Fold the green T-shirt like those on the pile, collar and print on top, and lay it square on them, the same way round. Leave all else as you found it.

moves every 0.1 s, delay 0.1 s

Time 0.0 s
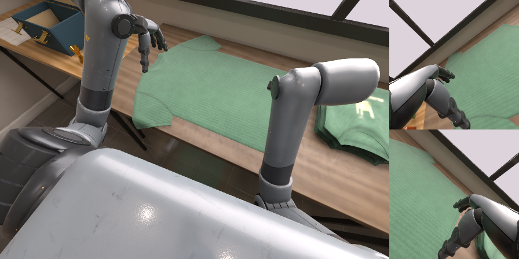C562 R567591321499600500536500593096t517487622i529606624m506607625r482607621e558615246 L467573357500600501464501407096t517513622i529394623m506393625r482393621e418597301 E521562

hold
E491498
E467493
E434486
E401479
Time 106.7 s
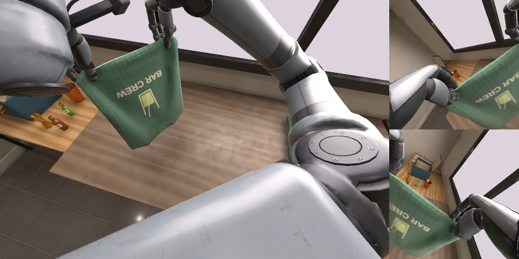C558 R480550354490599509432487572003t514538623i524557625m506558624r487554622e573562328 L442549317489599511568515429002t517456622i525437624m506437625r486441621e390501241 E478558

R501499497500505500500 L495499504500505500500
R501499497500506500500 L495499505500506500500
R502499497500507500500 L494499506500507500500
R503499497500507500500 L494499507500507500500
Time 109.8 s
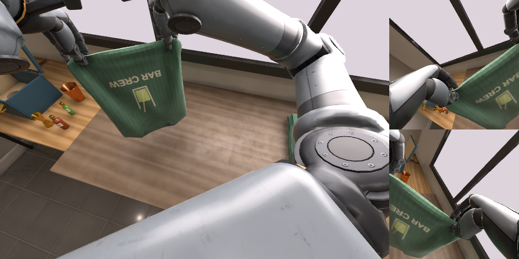C558 R482548349494599512463487592003t514538623i524557624m506558624r487554622e573550329 L434548329494599514537515408001t517456622i525437624m506437625r486441621e383509233 E478558

L499498495 B478499552
B474499562
L499498496 B471498568
R500499499 B469498572
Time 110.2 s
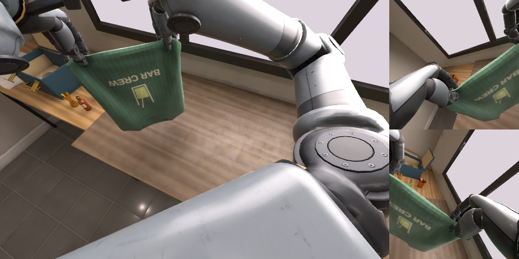C558 R482548349494599512463487592003t514538623i524557624m506558624r487554622e573550330 L434548329494599514537515408001t517456622i525437624m506437625r486441621e384509232 E478558

B469498572
B471498568
B474498562
R501500500 B477499551
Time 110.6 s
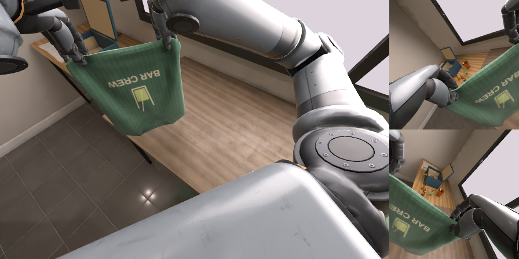C558 R481548349494599512463486592003t515538623i524557625m506558624r487554622e572550330 L434548329494599514537516408001t517456622i525437624m506437625r486441621e384509232 E478558

B483499538
R503501502 B489499525
L502501504
R502501503 B494500500
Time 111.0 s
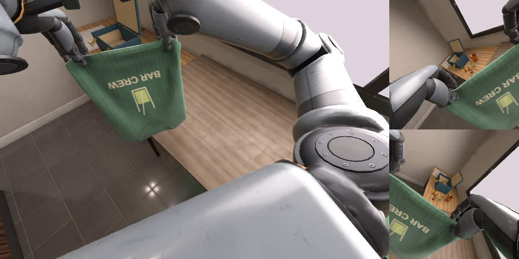C558 R482548349494599513463486592003t515538623i524557625m506558624r487554622e572550331 L434548329494599514537516408001t517456622i525437624m506437625r486441621e383509233 E478558

B486500496
R501499499 B476500496
B466500495
L502496493 B457500493
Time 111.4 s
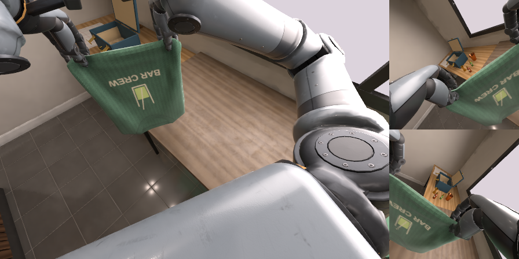C558 R482549349494599512463487592003t515538623i524557625m506558624r487554622e573550329 L434548329494599514537515408001t517456622i525437624m506437625r486441621e384509231 E478558

B449500492
B443500490
B438500490
B434501489
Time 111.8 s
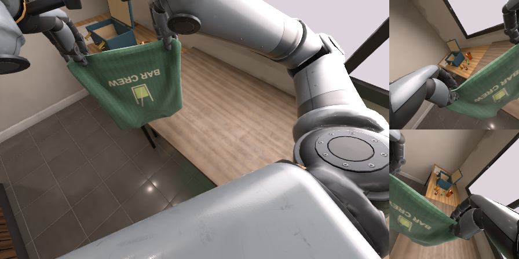C558 R482548349494599512463487592003t515538623i524557625m506558624r487554622e573550329 L434548329494599514537515408001t517456622i525437624m506437625r486441621e384509232 E478558

B431501489
B431501490
B433500492
B435500491
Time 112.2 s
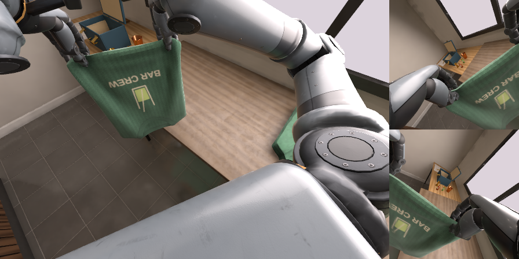C558 R482548349494599512463486592003t515538623i524557625m506558624r487554622e572550330 L434548329493599514537516408001t517456622i525437624m506437625r486441621e383509233 E478558

B439501491
B445501491
R501500501 B452500494
B460500496
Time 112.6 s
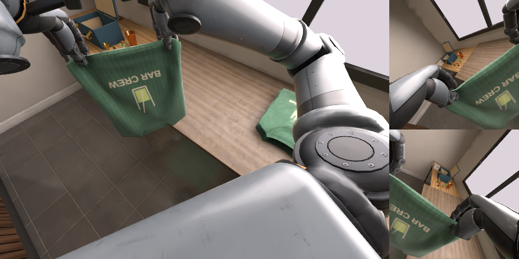C558 R482548349494599513463486592003t515538623i524557625m506558624r487554622e572550330 L434548329493599514537516408001t517456622i525437624m506437625r486441621e383509233 E478558

B469500495
B479500496
B490500499
B498500498
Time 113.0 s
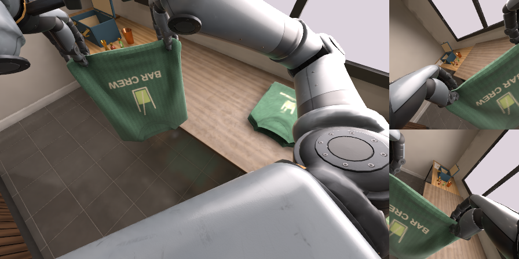C558 R482548349494599513463486592003t515538623i524557625m506558624r487554622e572550331 L434548329493599514537516408001t517456622i525437624m506437625r486441621e383509233 E478558

B500500492
B500500482
B500500471
L503498498 B500500462
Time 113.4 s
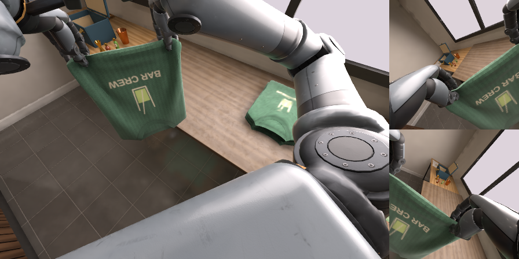C558 R482548349495599512463487592003t514538623i524557625m506558624r487554622e573550330 L434548329494599514537515408001t517456622i525437624m506437625r486441621e384509232 E478558

R503499500 L503499500 B500500454
R502500501 L502500501 B500500446
B500500439
B500500433
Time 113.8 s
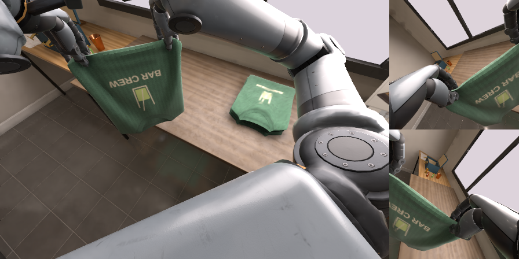C558 R482548349494599512463487592003t514538623i524557624m506558624r487554622e573550329 L434548329494599514537515408001t517456622i525437624m506437625r486441621e384509232 E478558

B500500428
R502499499500501500500 L502499500500501500500 B500500423
B500500420
B500500418
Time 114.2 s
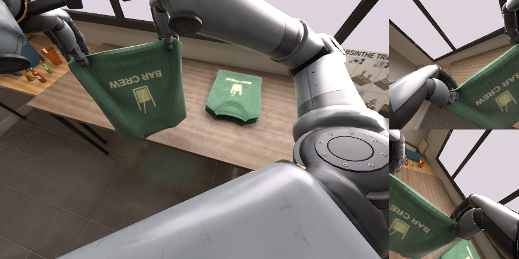C558 R482548349495599512464487592003t514538623i524557624m506558624r487554622e570550332 L434548329494599514536515408001t517455622i525437624m506437625r486441621e383509229 E478558

B500500417
B500500417
B500500419
B500500422
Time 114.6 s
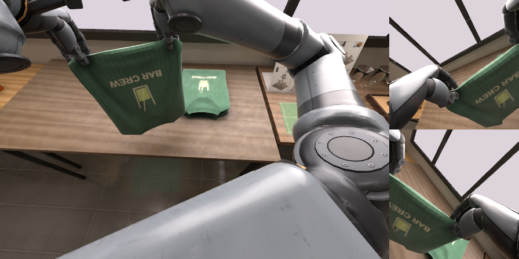C558 R482548349495599512464487592003t513538623i524557624m506558624r487554622e570550332 L434548329494599514536515408001t517455622i525437624m506437625r486441621e383509229 E478558

B500500426
B500500431
B500500437
B500500444
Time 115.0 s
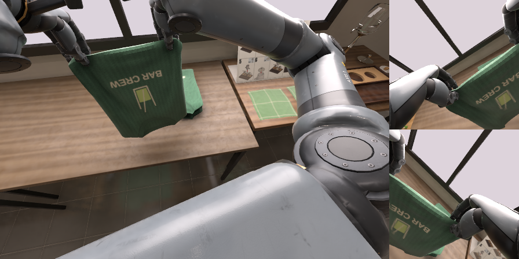C558 R482548349494599512464487592003t513538623i524557624m506558624r487554622e570550331 L434548329494599514536515408001t517455622i525437624m506437625r486441621e383509230 E478558

L499499498 B500500451
B499500460
R499500499 B499500469
B500500478
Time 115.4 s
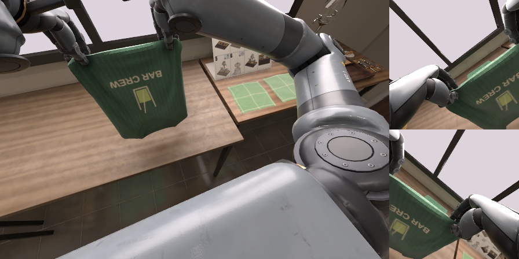C558 R482548349494599512464487592003t513538623i524557624m506558624r487554622e571550330 L434548329494599514536515408001t517455622i525437624m506437625r486441621e383509231 E478558

R498499499 L498500499 B500500487
L498500500500499500500
hold
hold
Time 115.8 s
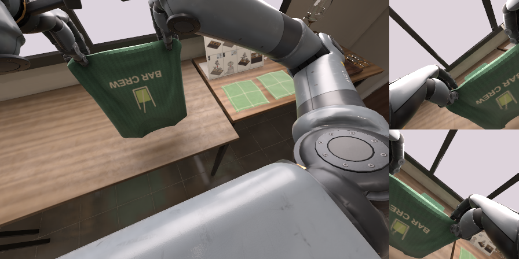C558 R482548349494599512464487592003t513538623i524557624m506558624r487555622e572550330 L434548329494599514537515408001t517455622i525437624m506437625r486441621e384509232 E478558

hold
hold
hold
hold
hold
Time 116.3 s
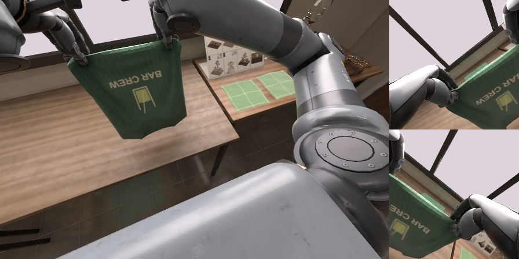C558 R482548349494599512464487592003t513538623i524557624m506558624r487555622e572550330 L434548329494599514537515408001t517455622i525437624m506437625r486441621e384509233 E478558

hold
hold
E512497
E537490
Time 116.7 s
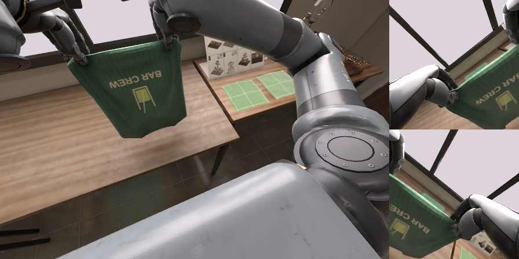C558 R482548349495599512464487592003t513538623i524557624m506558624r487555622e573550330 L434548329494599514537515408001t517455622i525437624m506437625r486441621e384509233 E478558

E565483
E580478
E574480
E549487
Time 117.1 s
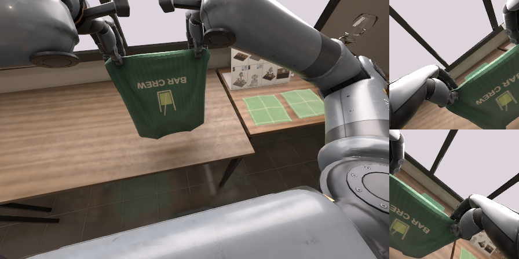C554 R513549349498599513488487598003t513538623i524557624m506558624r487555622e595551307 L461549342497599515512515402001t517455622i525437624m506437625r486441621e388510262 E493554

hold
Rr500497499
hold
hold
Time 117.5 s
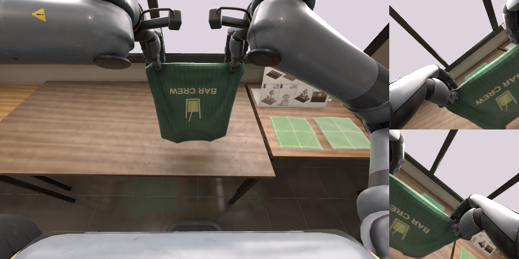C552 R527550346499599513501487599003t513538623i524557624m506558624r487555622e604552294 L475550345499599515500515401001t517455622i525437624m506437625r486441621e392511275 E500552

hold
hold
R499504497e504500497 L499504498
R499509494e507497494 L499509496500501500500
R499511493e508497493 L498512496
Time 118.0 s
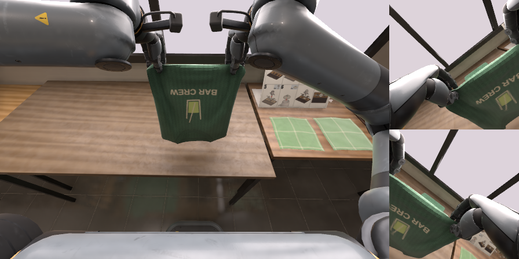C552 R527551345499599513501487599003t513538623i524557624m506558624r487555622e604551294 L475551345499599515500515401001t517455622i525437624m506437625r486441621e392511275 E500552

R499511494500501500500e505497495 L498512496500501500500
R499512496e504500496 L498513497
R500514497500501500500 L499513499500501500500
R500515498 L499514500
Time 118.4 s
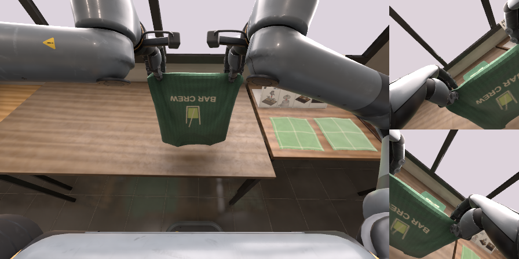C552 R527557343500599514502486599003t513538623i524557624m506558624r487555622e607551291 L474557343500599515498515401001t517455622i525437624m506437625r486441621e391513274 E500552

R500514499 L499513501500501500500
R500514502 L499515503
R500514506499501500500 L500515506499500500500
R500514511498501500500 L500514511498500500500
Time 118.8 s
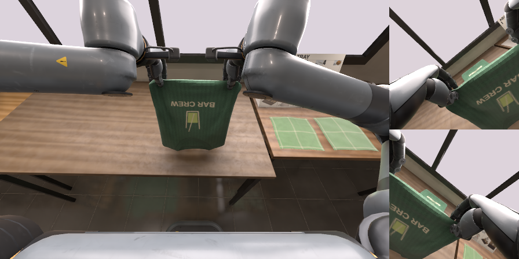C552 R527563344500599513503487599003t513538623i524557624m506558624r487555622e608554290 L474563345500599514498514401001t517455622i525437624m506437625r486441621e390515276 E500552

R500513515497500500500 L500513516497500500500
R501511517497500500500 L500511517
R501508518498500500500 L501507517498500500500
R501505518499500500500 L501504518498500500500e507499510
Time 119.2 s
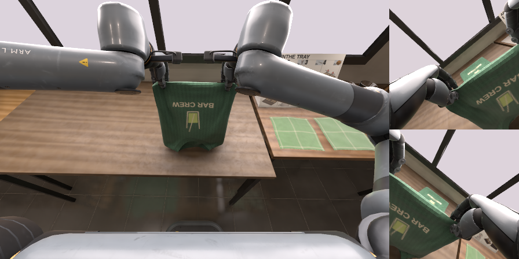C552 R527568351500600509503491600003t513538623i524557624m506558624r487555622e606556291 L474568352499599511498511401001t517455622i525437624m506437625r486441621e392517280 E500552

R500503519499500500500 L500504520498500500500e507498510
R501503521498500500500 L500503521
R501503523498500500500 L501503522499500499500
R500504523 L501503522498500500500
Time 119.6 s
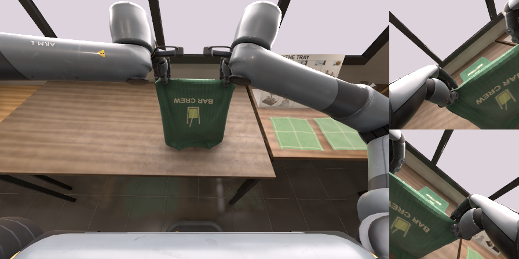C552 R527570359500600506503494600003t513538623i524557624m506558624r487555622e604556293 L475570360499600508498508400001t517455622i525437624m506437625r486441621e395517284 E500552

R500504521499500500500 L501504522498500500500
R500505520 L501505521
R501505520499500501500 L500505521499500500500
R501506520498500501500 L500506520499500500500
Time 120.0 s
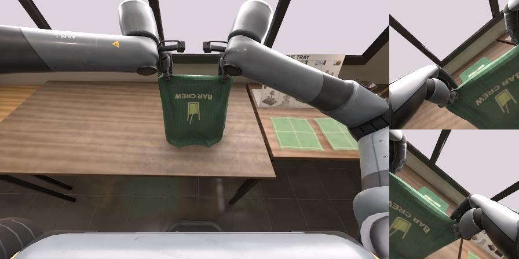C552 R527573368500600504502496600003t513538623i524557624m506558624r487555622e601557296 L475572369500600505498505400001t517455622i525437624m506437625r486441621e399519289 E500552

R501506520 L501507520499500500500
R501507520499500500500e490505507 L500508520499500500500e510502509
R501507519 L500507520499500500500
R501507518499501500500 L500506519499500500500
